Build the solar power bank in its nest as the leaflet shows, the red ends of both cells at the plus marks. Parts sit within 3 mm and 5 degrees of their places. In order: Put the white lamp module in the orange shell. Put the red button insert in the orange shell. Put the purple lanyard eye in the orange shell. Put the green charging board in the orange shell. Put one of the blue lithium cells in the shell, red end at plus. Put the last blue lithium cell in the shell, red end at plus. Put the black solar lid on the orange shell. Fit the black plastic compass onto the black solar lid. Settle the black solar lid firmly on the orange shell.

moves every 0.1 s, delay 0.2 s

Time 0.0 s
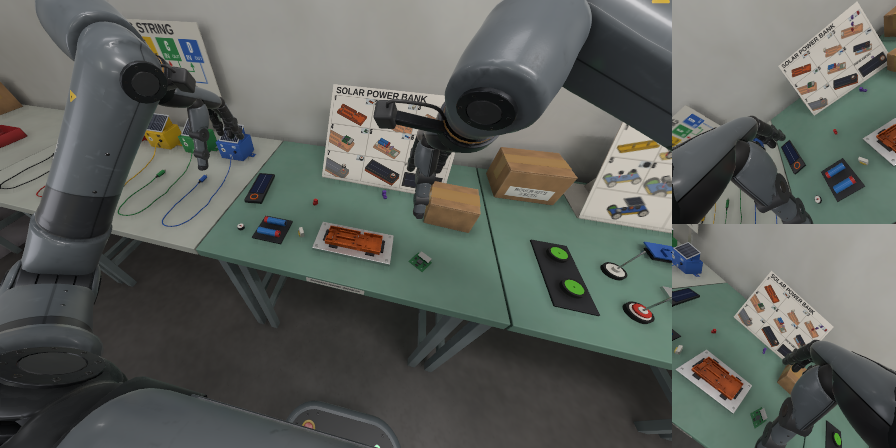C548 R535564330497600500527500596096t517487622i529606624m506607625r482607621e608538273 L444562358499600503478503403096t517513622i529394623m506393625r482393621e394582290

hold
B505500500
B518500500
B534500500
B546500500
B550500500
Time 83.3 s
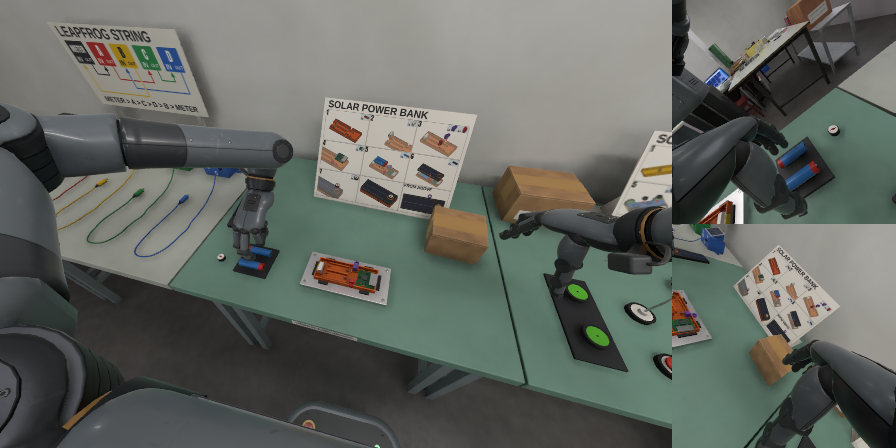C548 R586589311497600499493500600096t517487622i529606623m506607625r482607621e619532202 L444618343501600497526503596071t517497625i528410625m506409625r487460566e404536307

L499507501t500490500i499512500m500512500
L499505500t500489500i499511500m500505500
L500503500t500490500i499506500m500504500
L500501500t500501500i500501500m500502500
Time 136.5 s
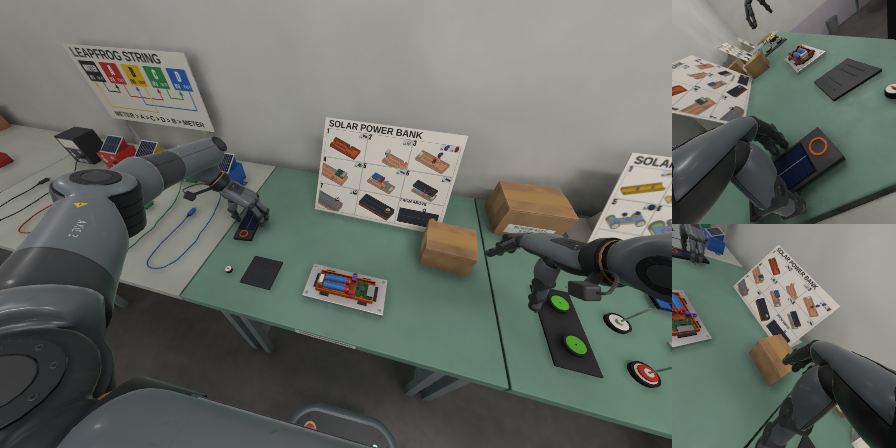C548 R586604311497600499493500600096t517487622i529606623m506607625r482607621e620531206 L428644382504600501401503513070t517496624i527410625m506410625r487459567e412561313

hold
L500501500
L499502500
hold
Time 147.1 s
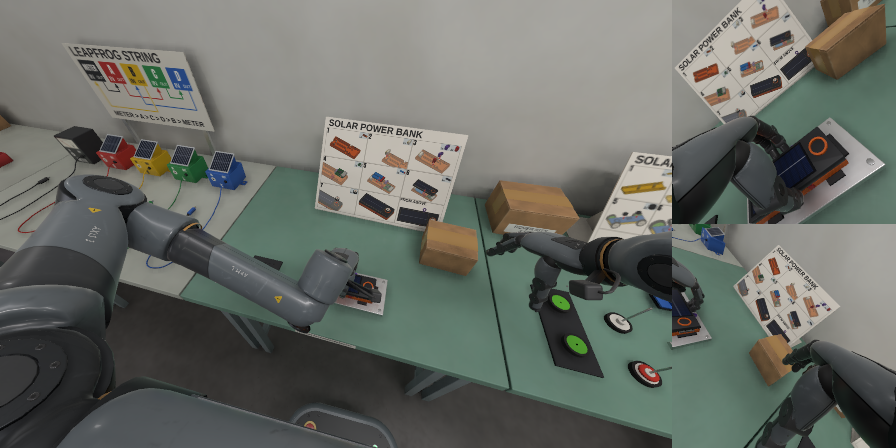C548 R586603311497600499493500600096t517487622i529606623m506607625r482607621e620531206 L508637326499600504473503404053t517489623i527420624m506420624r486457556e411563312

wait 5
Lt502486499i500506500m500506499
Lt501495500i500502500m500502500
Lt500501500i500499500m500499500
Li500499500m500499500
Lt500502500i500498500m500498500
Lt500502500i500498500m500498500
Lt500505500i500495500m500495500r500500501
Lt500504500i501495500m500495500r500501505
Lt500502500m500496500
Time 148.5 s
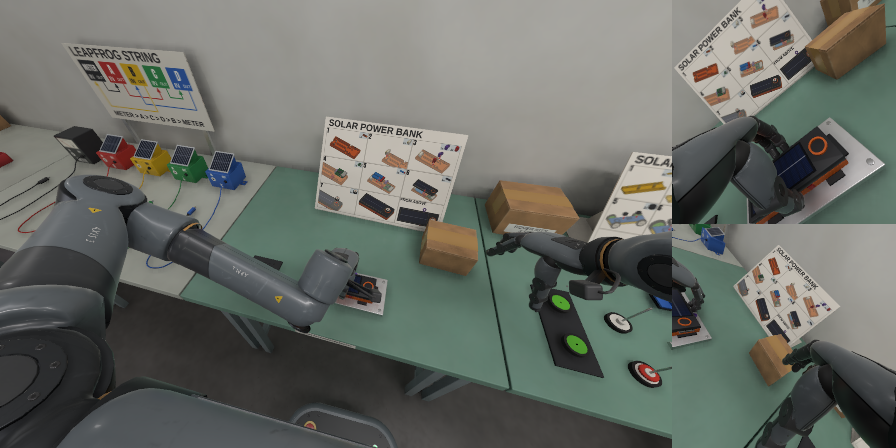C548 R586603311497600499493500600096t517487622i529606623m506607625r482607621e620531206 L508637326499600503473503404057t517492624i527418625m506418624r486457556e411563312

Lr500501505
Lm500499500r500501505
L500499500r500501505
L500498500
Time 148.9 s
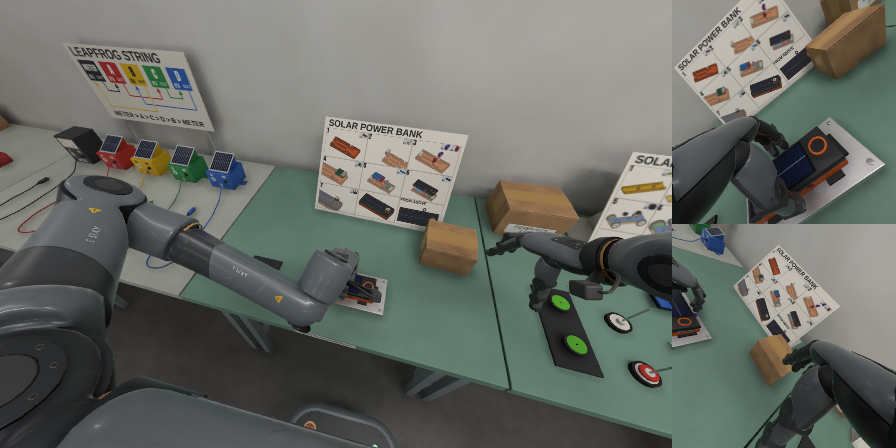C548 R586603311497600499493500600096t517487622i529606623m506607625r482607621e620531206 L508637326499600503473503404066t517495624i527413625m506413624r487458561e411563312

L500495500
L499494500
L499493499
L499493499t500499500
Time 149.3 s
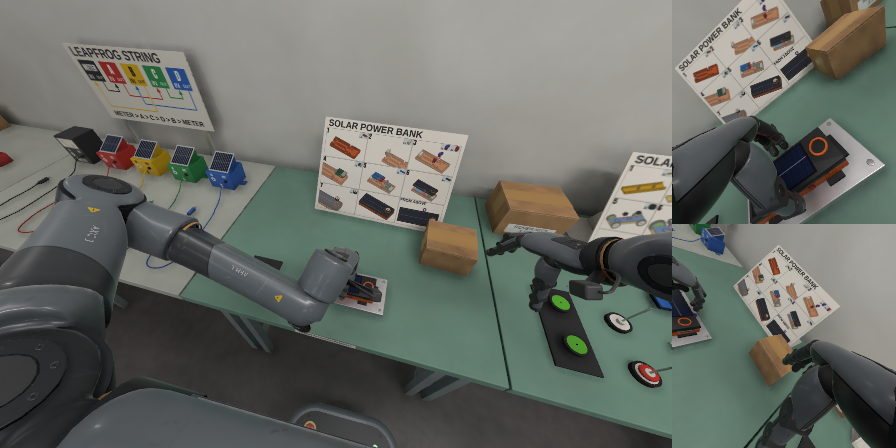C548 R586603311497600499493500600096t517487622i529606623m506607625r482607621e620531206 L508636326499600503473503404066t517495624i527413625m506412624r487459566e411563312

L499495499
L498498499
hold
hold
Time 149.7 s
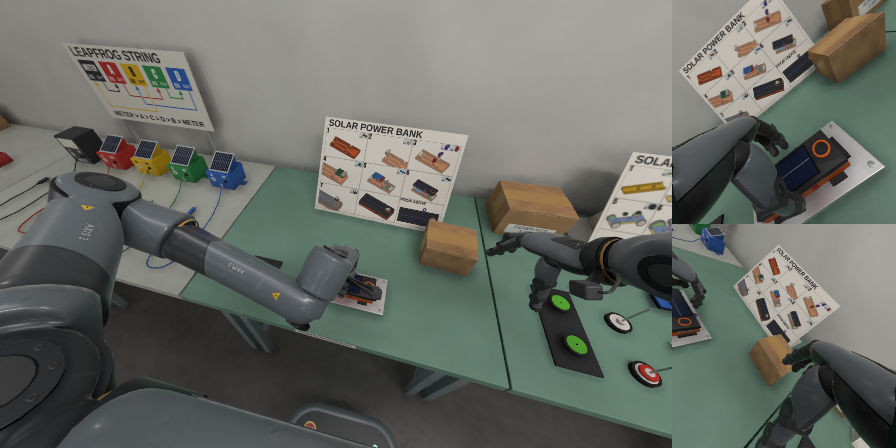C548 R586603311497600499493500600096t517487622i529606623m506607625r482607621e620531206 L507633325499600503473503404066t517495624i527413625m506412624r487459566e410561312

Lt500497500i500503500m500502500
Lt500495500i499505500m500505500
Lt500495500i499505500
Lt500495500i500505500m500505500
Lt500496500i500505500m500505500
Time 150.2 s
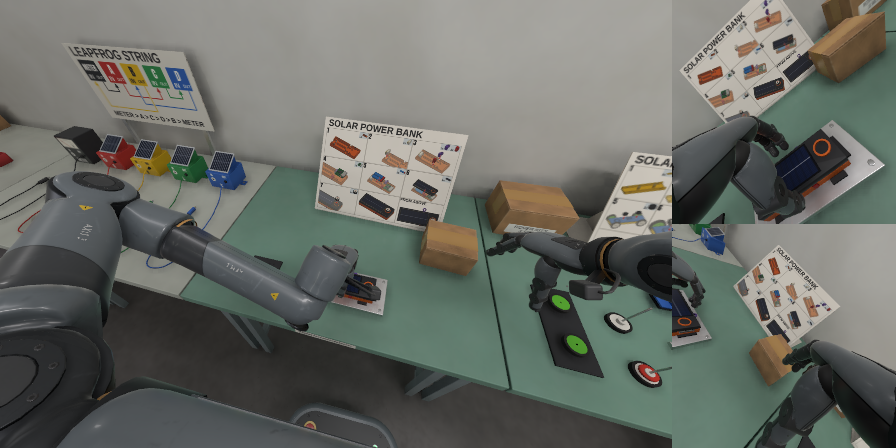C548 R586603311497600499493500600096t517487622i529606623m506607625r482607621e620531206 L507633325499600503473503404061t517492624i527415625m506414624r487459566e410561312

Lt500496500i500505500m500505500
Lt500496500i500505500m500505500
Lt500496500i500505500m500505500
Lt500496500i500505500m500505500
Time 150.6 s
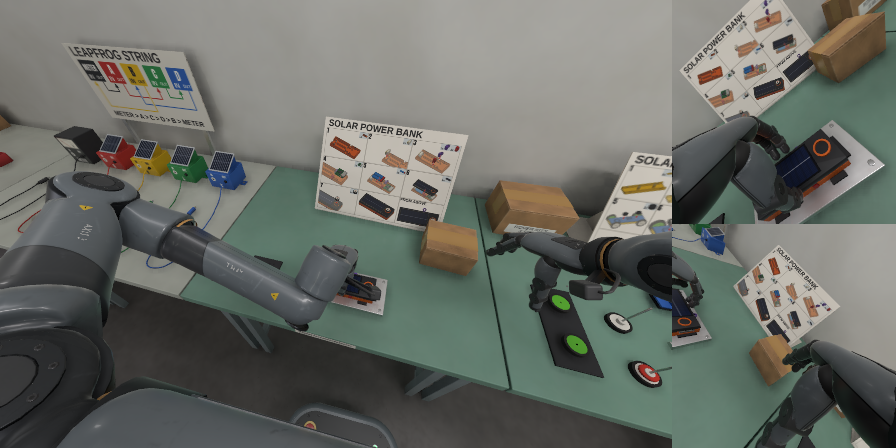C548 R586603311497600499493500600096t517487622i529606623m506607625r482607621e620531206 L507633325499600503473503404050t517487624i526421625m506421625r487459566e410561312

Lt500496500i500505500m500505500
Lt500496500i500505500m500505500
Lt500496500i500505500m500505500
Lt500496500i500505500m500505500
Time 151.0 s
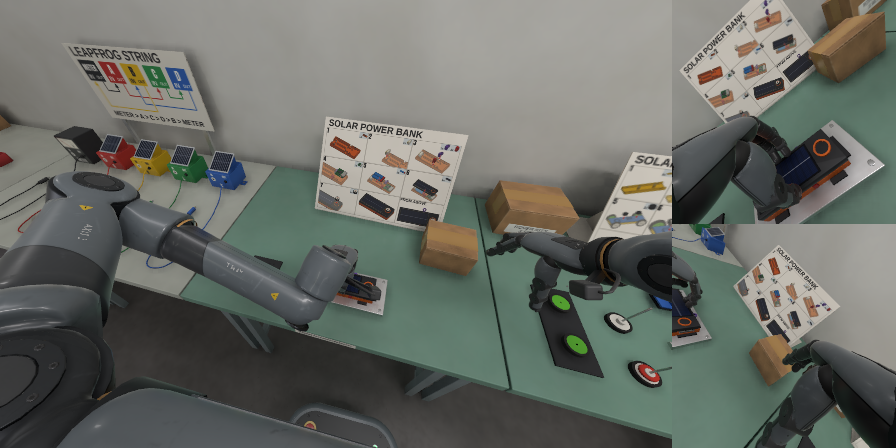C548 R586603311497600499493500600096t517487622i529606623m506607625r482607621e620531206 L507633325499600503473503404040t517483624i526427625m506426624r487459566e410561312

Lt500496500i500505500m500505500
Lt500496500i500505500m500505500
Lt500495500i500505500m500505500
Lt500495500i500505500m500505500
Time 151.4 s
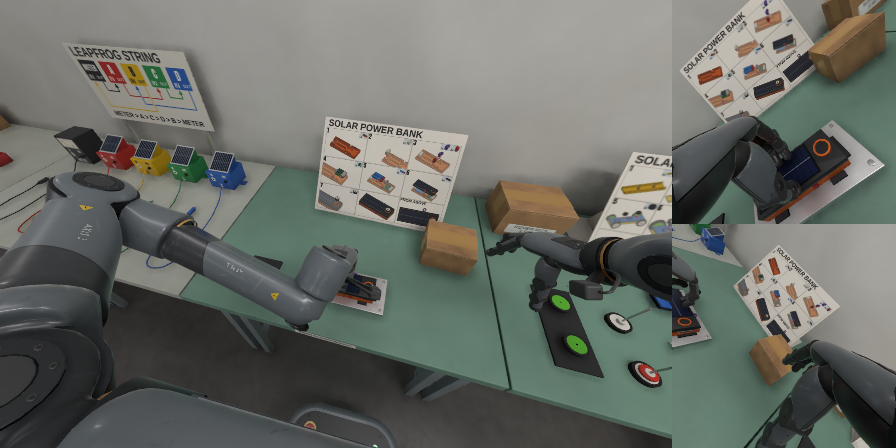C548 R586603311497600499493500600096t517487622i529606623m506607625r482607621e620531206 L507633325499600503473503404028t517478624i525434625m506433625r487459566e410561312

Lt500495500i500505500m500505500
Lt500495500i500505500m500505500
Lt500495500i500505500m500505500
Lt499495500i499505500m500505500
